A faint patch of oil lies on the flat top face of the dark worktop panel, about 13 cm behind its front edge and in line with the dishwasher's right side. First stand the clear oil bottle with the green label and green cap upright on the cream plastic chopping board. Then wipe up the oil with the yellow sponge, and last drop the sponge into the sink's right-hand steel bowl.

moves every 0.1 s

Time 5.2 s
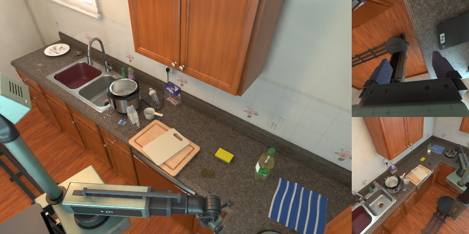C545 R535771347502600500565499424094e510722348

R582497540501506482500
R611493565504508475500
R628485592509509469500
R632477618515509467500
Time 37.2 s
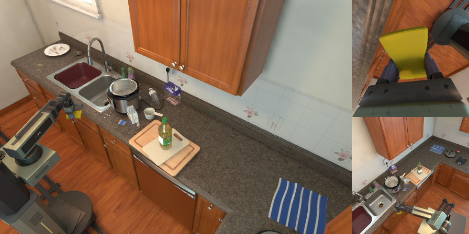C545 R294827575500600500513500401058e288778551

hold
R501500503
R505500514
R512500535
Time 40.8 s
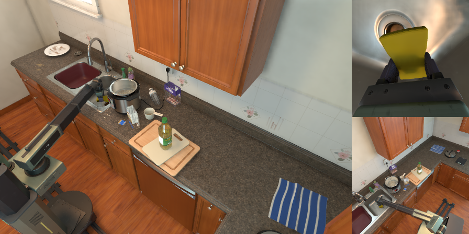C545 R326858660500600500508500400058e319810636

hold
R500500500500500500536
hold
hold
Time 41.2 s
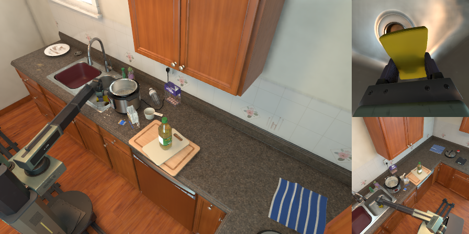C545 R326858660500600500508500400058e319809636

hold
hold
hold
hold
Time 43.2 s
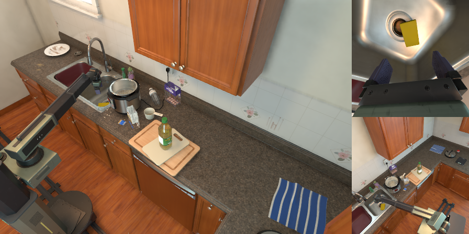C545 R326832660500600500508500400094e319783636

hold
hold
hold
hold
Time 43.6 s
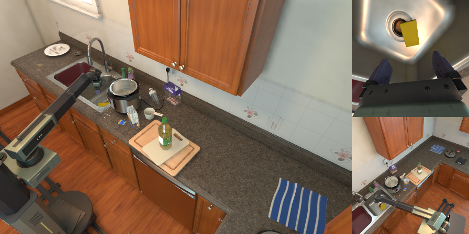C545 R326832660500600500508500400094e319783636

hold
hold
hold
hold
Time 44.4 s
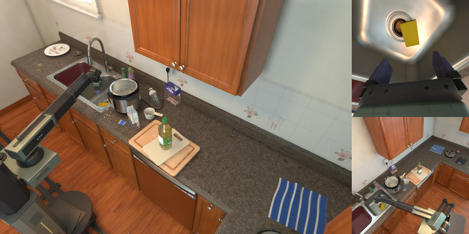C545 R326832660500600500508500400094e319783636

hold
hold
hold
hold
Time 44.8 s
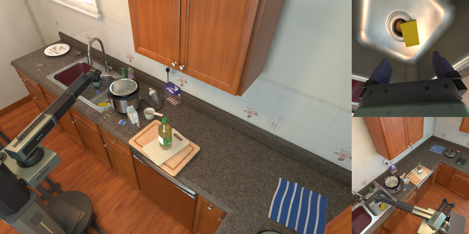C545 R326832660500600500508500400094e319783636

done
